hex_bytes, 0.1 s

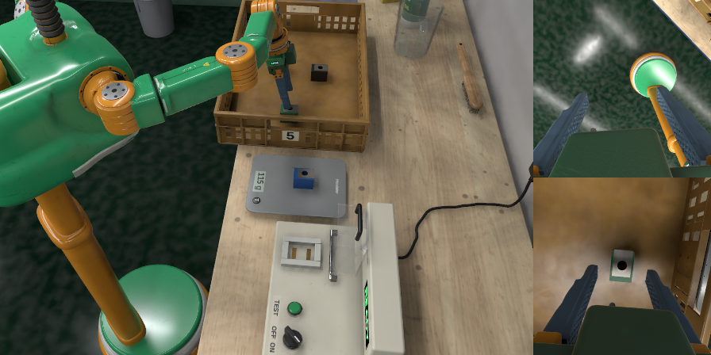R 36 783 905, 21 98 -3, -9 -1 -100, 56. L -321 581 1126, 0 100 0, 63 0 -78, 80. Camera 870, -2 77 64, 100 2 0

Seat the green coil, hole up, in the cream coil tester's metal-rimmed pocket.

8008008008008008004BC800800800800800800000
